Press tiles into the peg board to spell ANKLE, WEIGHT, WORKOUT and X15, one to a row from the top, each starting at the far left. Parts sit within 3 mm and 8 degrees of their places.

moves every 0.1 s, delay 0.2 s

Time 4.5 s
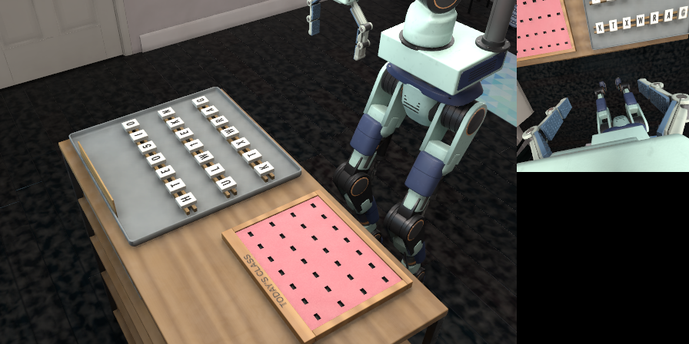C541 R545657539499600500440499580138e608559594

hold
B504500498
B516501494
B531503489
B544504485
B553504482
B557504480
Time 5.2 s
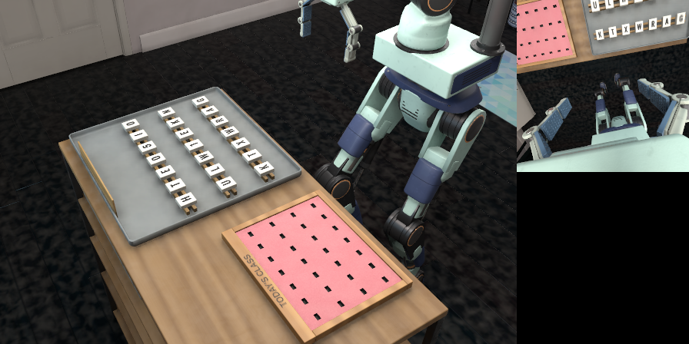C541 R537657536499600500442499581138e603559590

B557504480
B552504481
B542503485
B529502489
B514501495
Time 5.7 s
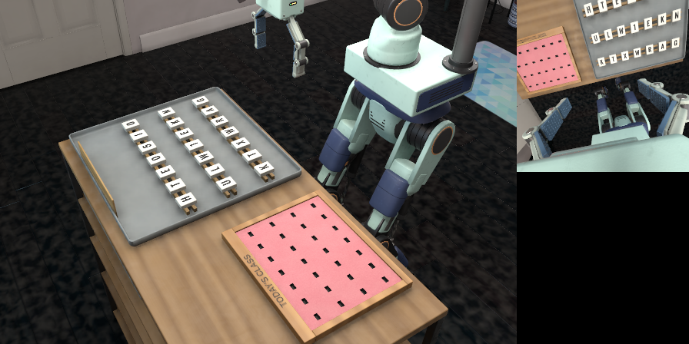C541 R509657523499600500448499585138e579559572

hold
hold
hold
hold
hold
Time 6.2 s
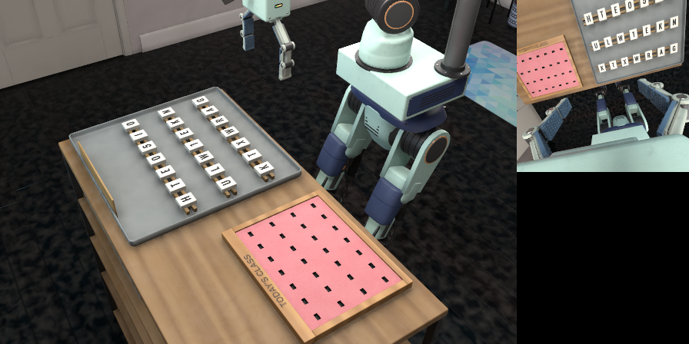C541 R505657521499600500449499586138e573559568

hold
hold
R498501501500499500500
R495503502500497500500
R491506504499494500500
R488509506498492500500
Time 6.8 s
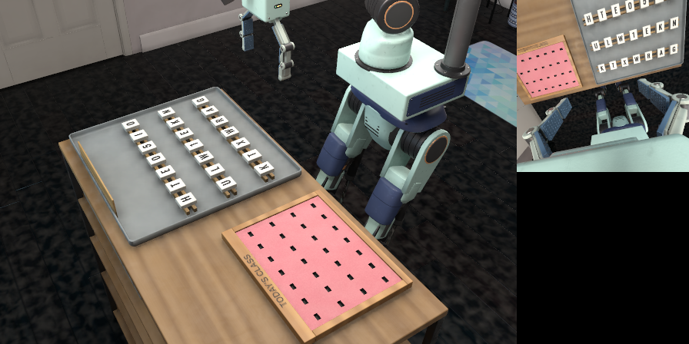C541 R504657521499600500448499585138e573559568

R484512509498490499500
R480514511499487499500
R477517513498484500500
R476520516498483501500
R474522520498481501500
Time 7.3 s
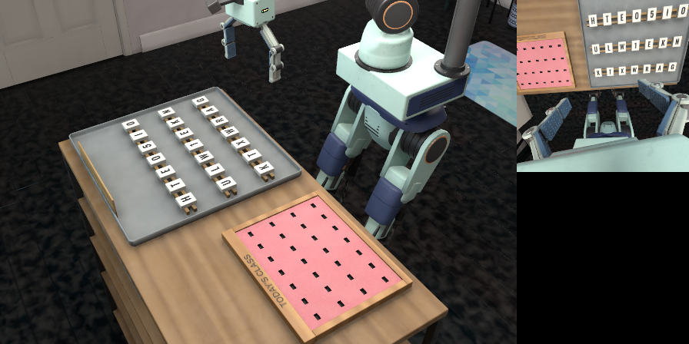C541 R495664525501600497432502573138e566560568

R472525523498479501500e477506501
R472527526498479502500e477507501
R474529529499478503500e476508503
R474532533499476503500e474510505
R476532534500476503500e474511506
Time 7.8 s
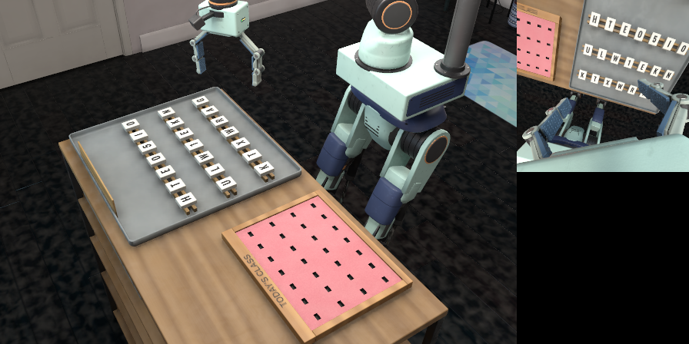C541 R481677538501600494409503542138e553563569

R479533536501476503500e475512506
R482533537501477503500e476512506
R484532537501478502500e478513507
R487531538502478502500e479513508
R490529536502479502500e482512507
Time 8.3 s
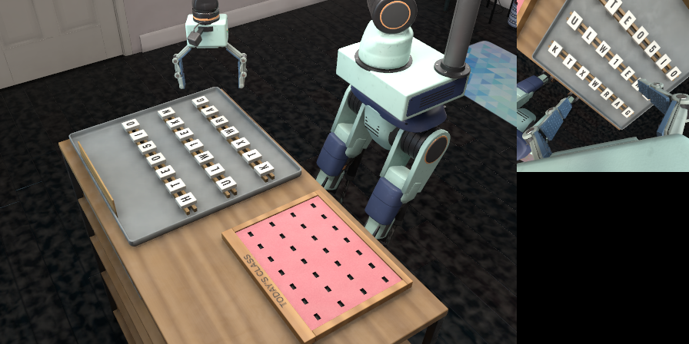C541 R469695557500600494400500498138e538569572

R493527535502481502500e483511507
R495524531502483501500e485511507
R497521527502485501500e488510506
R498518524502488501500e490508504
R499514519502490501500e492506503
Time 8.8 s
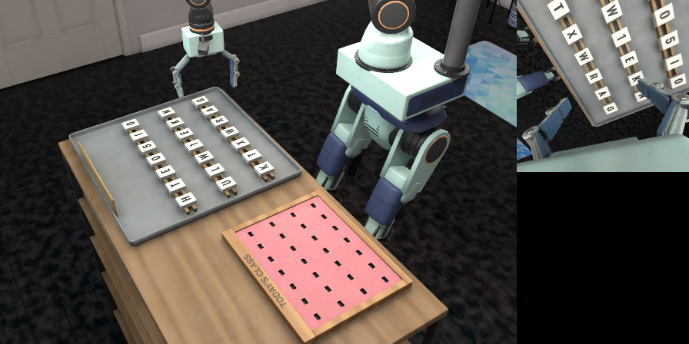C541 R465710576500600497407499462138e527577577

R499510514502492501500e494505502
R500507509501495500500
hold
hold
hold
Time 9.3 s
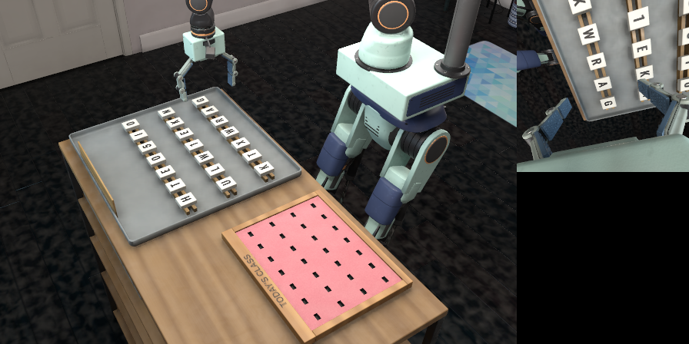C541 R464716584500600499414499448138e523580580

hold
R500502500500500500460
R500512500500500500460
R500523500501501500460
R500525500501501500460
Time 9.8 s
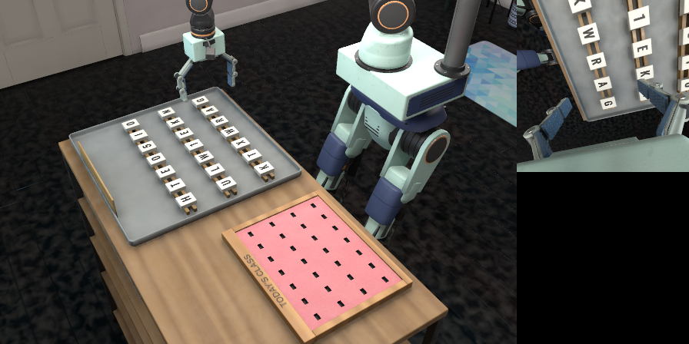C541 R464717584500600499414499449133e523580580

R499520499500500500460
R500512499500500501460
R500506499500500501472
R500502500
R500501500
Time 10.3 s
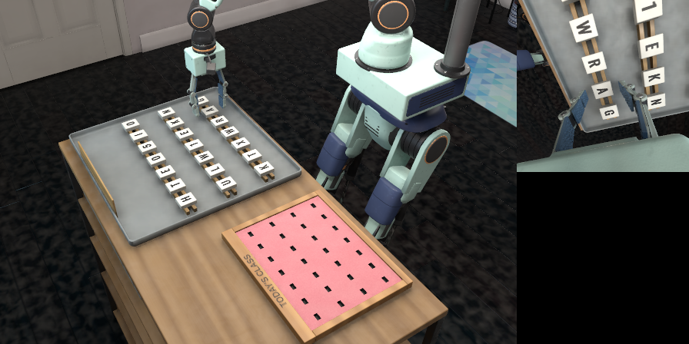C541 R464727584499600500414499449064e517586580

hold
R500500500500500500472
R500500500
hold
hold
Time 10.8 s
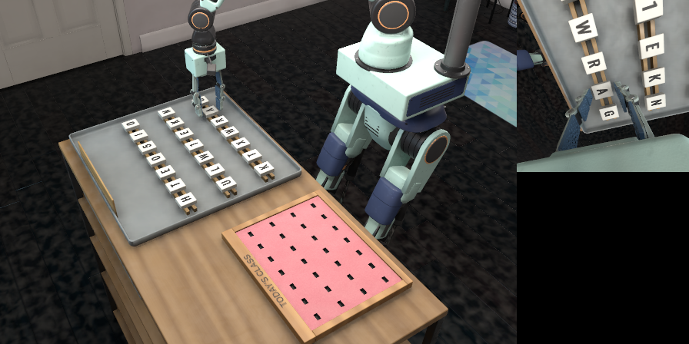C541 R464728584499600499414499449047e517586580

hold
hold
R500499500
R501491500
R502483498
R505478488
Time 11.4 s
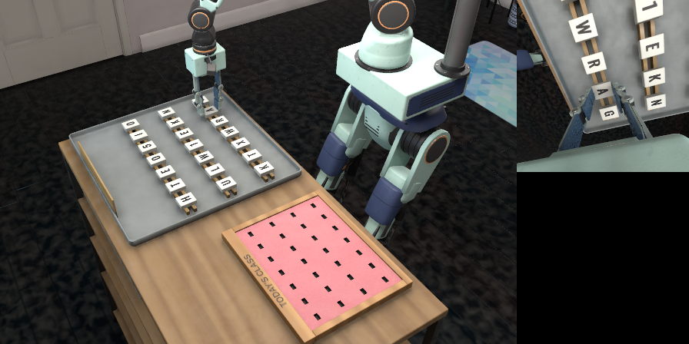C541 R464727584499600499414499449041e517586580

R509478475
R514485462
R519494454
R519499451
R518500452
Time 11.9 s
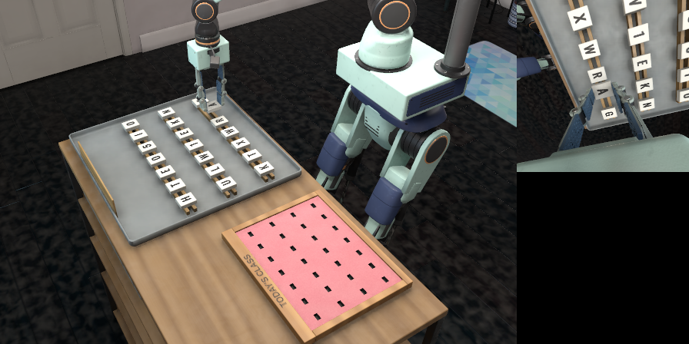C541 R468718574499600499414499449041e524579574

R517501451
R518501448e508499472
R518500446e509500471
R517500447e508501473
R517500449e507502474
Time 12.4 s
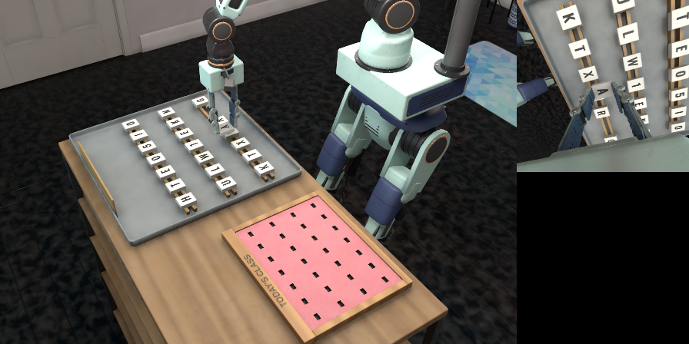C541 R478718546499600500414499449041e529577560

R517500449e508502475
R518499448e509503475
R518499450e509504476
R520500450e509505476
R521501449e510506475
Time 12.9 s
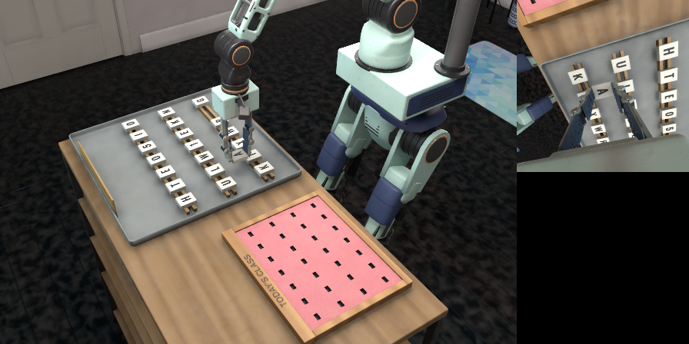C541 R487717518499600500414499449041e534577545

R521501449e510508474
R522500447e510509474
R520500447e510511474
R518500448e509512475
R518500450e509513476
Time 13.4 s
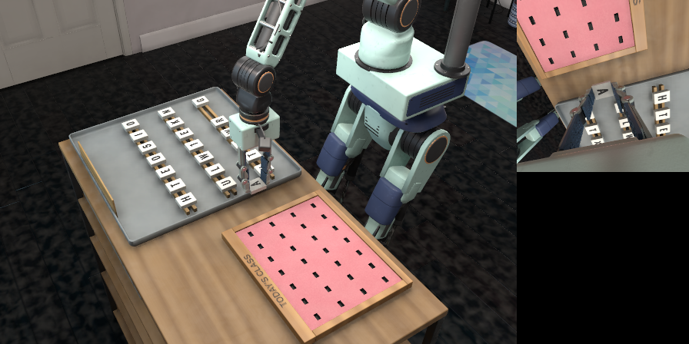C541 R498718490499600500414499449041e539581530

R519499450e509514476
R519500448e510516475
R519500448e510519474
R520500447e510521475
R519499448e509523476
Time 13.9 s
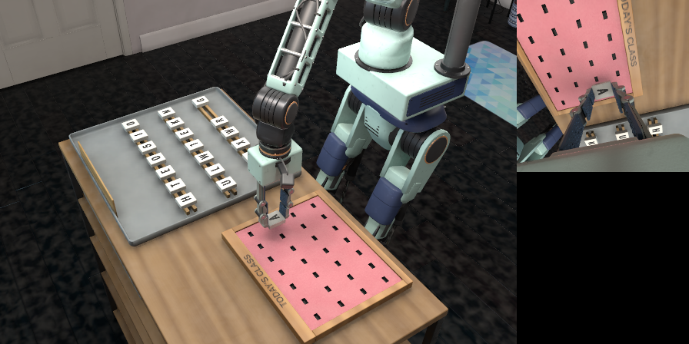C541 R508717462499600500414499449041e544589516

R519500449e509526475
R519502449e510529475
R519503449e510534475
R518503451e509538476
R516504455e508541478
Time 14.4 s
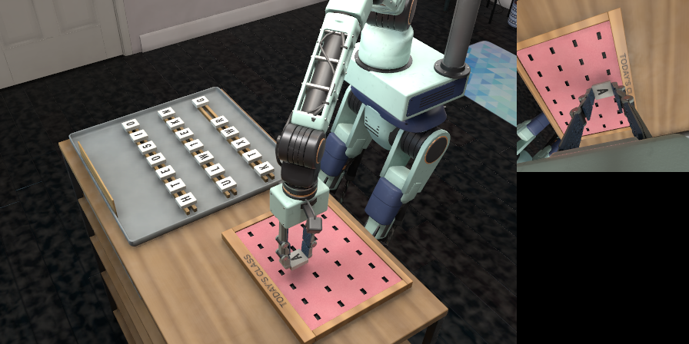C541 R518717433499600500414500449041e550604502

R514506461
R509509473
R505509484
R501505493
hold
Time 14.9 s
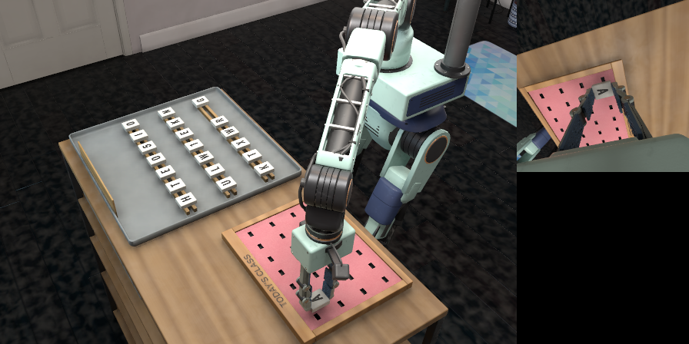C541 R526720411499600500414500449041e554626490

R500500500
hold
hold
R499500500
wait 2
R500504500
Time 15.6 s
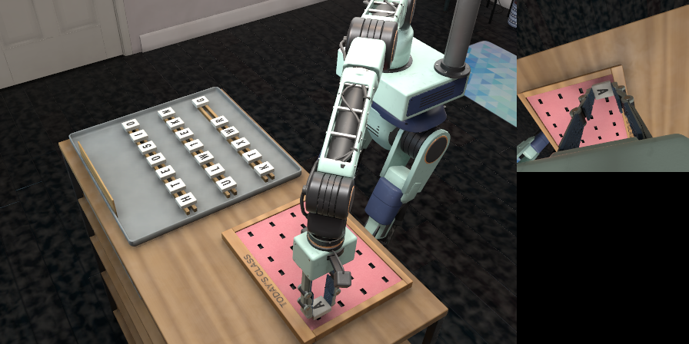C541 R526722409499600499414499449041e554629489

R501508499
R501510498499499499500
R501509499
R499509500500500500500
R500509501
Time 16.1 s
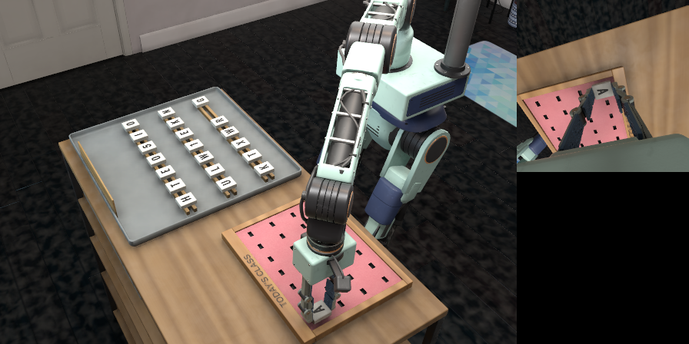C541 R527725409500600499414499448041e553631489

R500507500
R500504501
hold
hold
R500503501
R499502500500500500515
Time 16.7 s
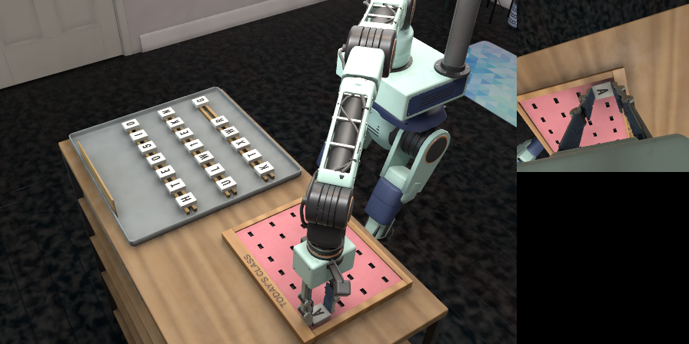C541 R526727409499600499414499449041e554633489

R499502500500500500506
hold
R501499500499500499500
R500498500
R499492501
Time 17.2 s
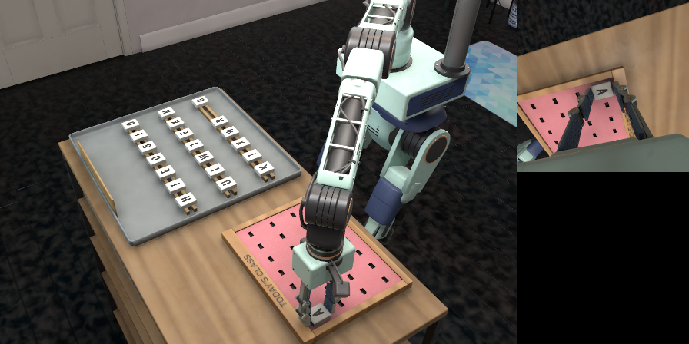C541 R526728409499600499414499449047e553633489

R498486503500500500511
R493482513
R486483526
R478488538
R474494545
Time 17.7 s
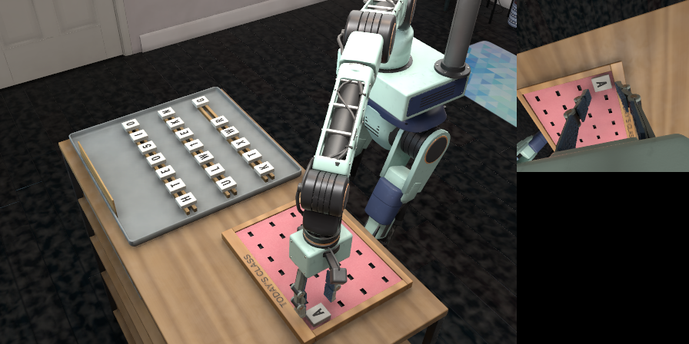C541 R524722413500600499414499449058e553626491

R473498548
R474499549
R474499548
R475498547
R475499547e491480521
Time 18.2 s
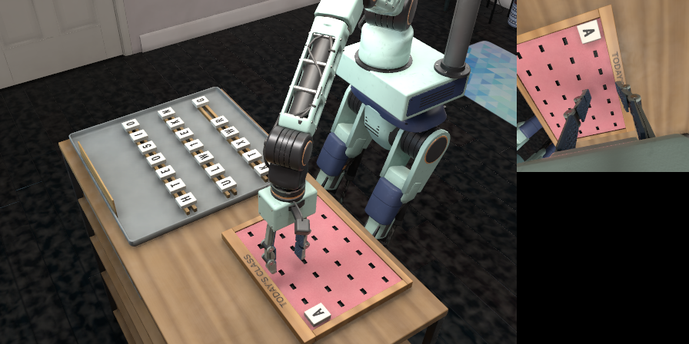C541 R511719438500600498414499449058e545604504

R475499547e491483520
R474500547e488485522
R473500547
R472501546
R473502546
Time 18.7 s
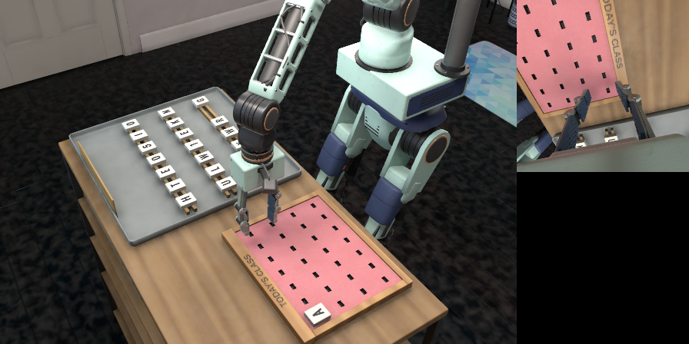C541 R497719464500600498414499449058e539593516

R474502547
R474500547
R474498548
R474498547
R473499547
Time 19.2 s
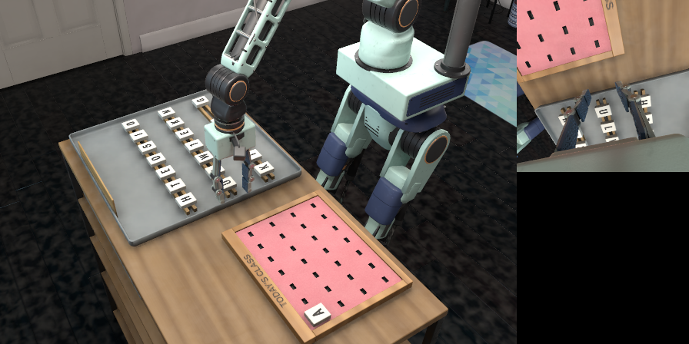C541 R483719490500600498414499449058e531588530

R472500548
R474500548
R475500548
R475500548e490501521
R474501548
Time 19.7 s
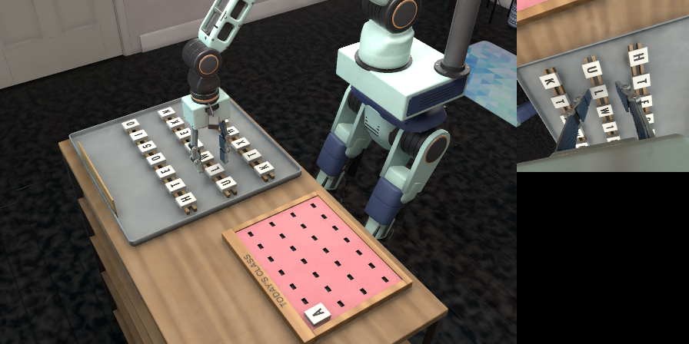C541 R469719516500600498414499449058e524586544

R474500549
R473500550
R473501548
R474502546
R473501547
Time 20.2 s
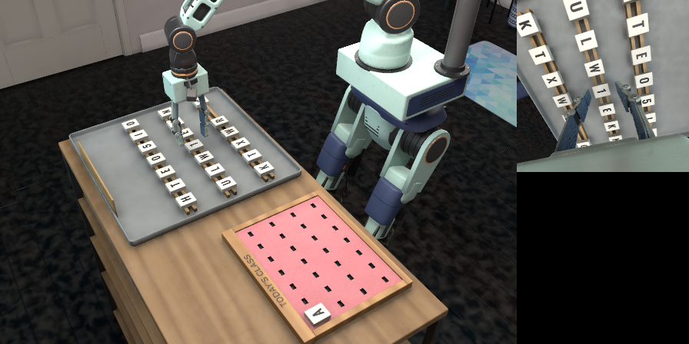C541 R455719543500600498414499449058e517588558

R473500547
R474500548
R475501548
R478503543
R482506533
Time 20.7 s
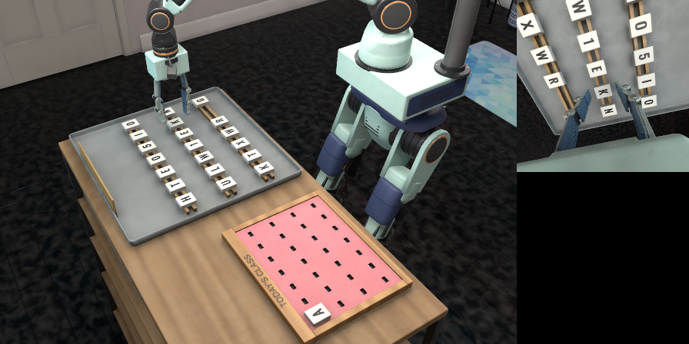C541 R440719569500600499414500449058e510594571

R488508522
R492509513
R496506506
hold
hold
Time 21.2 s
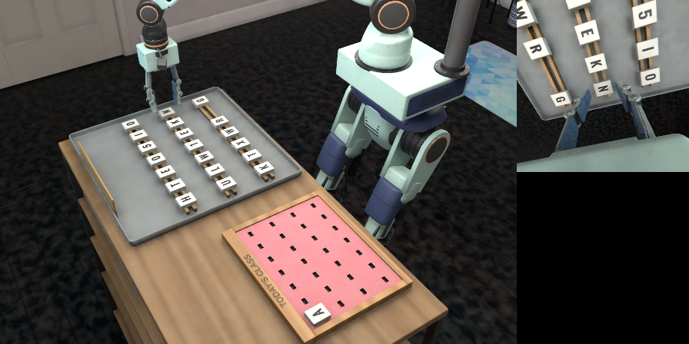C541 R433723583500600498414500449058e505602580

R500500500
hold
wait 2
R500507500
R499513500
R499511500
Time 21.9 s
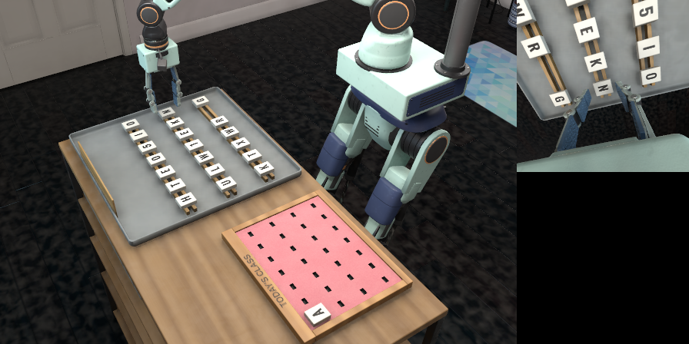C541 R433723583500600499414499449058e505602580

R499506500
hold
hold
R500500500500500500472
hold
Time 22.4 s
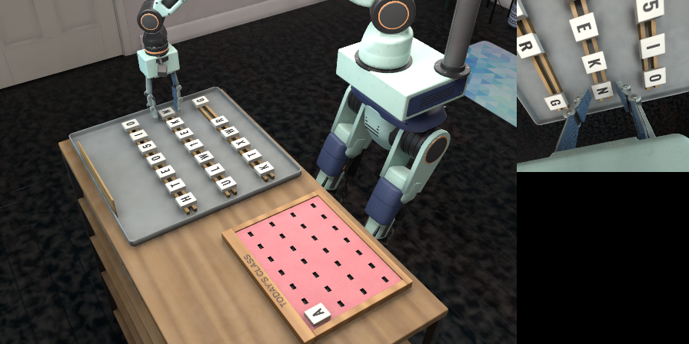C541 R433728583500600499414499449058e503605580

hold
hold
hold
hold
R500498500
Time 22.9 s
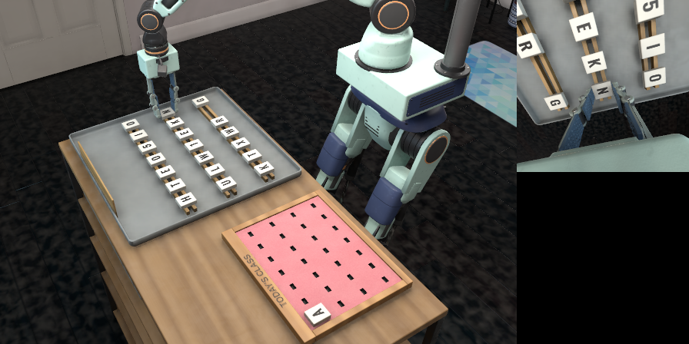C541 R433728583500600499414499449041e503605580

R500491500e503494495
R501483498e506489494
R507478488
R514478477
R520484463
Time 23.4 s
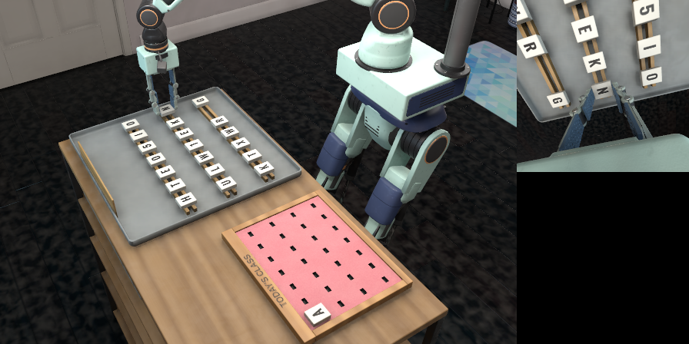C541 R433724583500600499414499449041e505602579

R524492455
R526498452
R527499450
R527499452
R528499451
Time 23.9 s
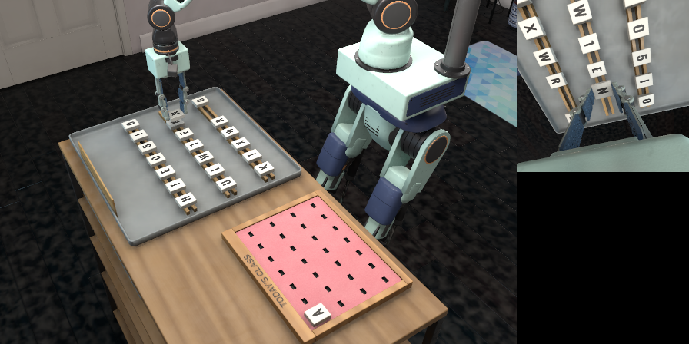C541 R444717563500600499414499449041e512591569

R528499451
R527499451
R526500452
R527500451
R527501452
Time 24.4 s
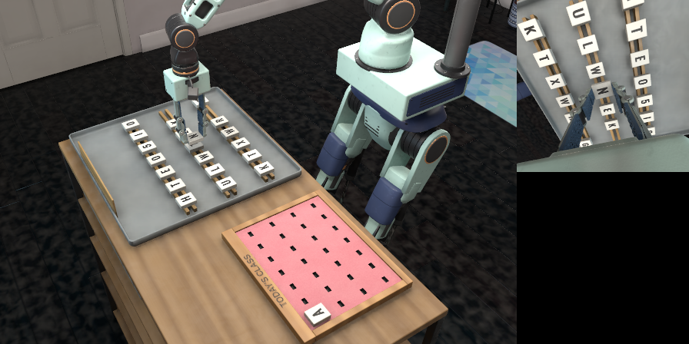C541 R458717536500600499414499449041e519586556

R527501452e514499472
R526501452
R526501452
R526500454
R526498452
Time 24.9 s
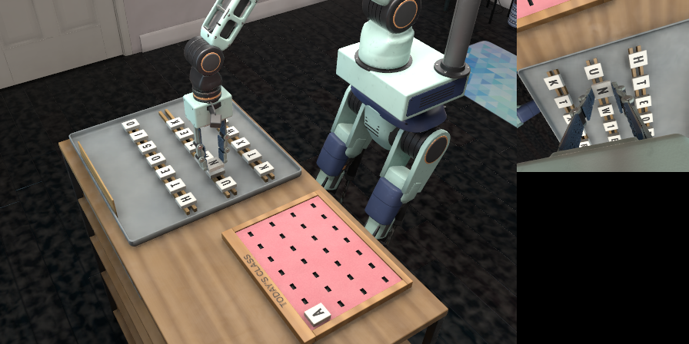C541 R473717509500600499414499449041e526585541

R526499452
R526501454
R526501453
R527499451
R527499451
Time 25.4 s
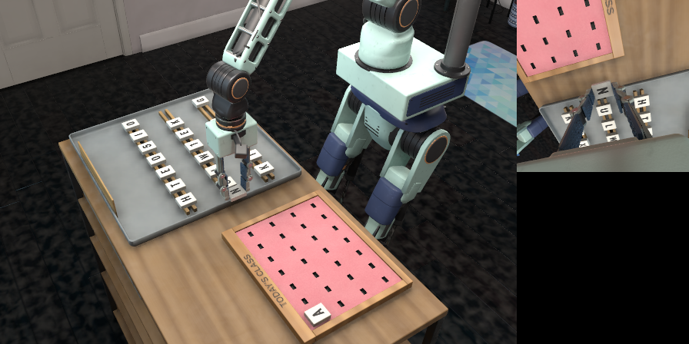C541 R486717484500600499414500449041e533587529

R525499451
R526500451
R527500450499500500500
R527501452e517518474
R527501452e517521473
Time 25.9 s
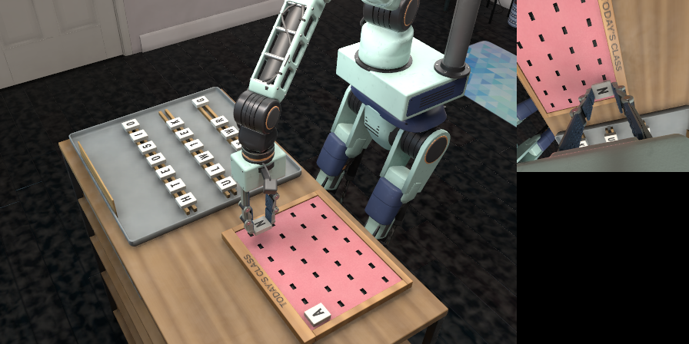C541 R500717457500600499414500449041e540594515

R528502452e515524475
R526502454
R524505458
R520507464
R513509476
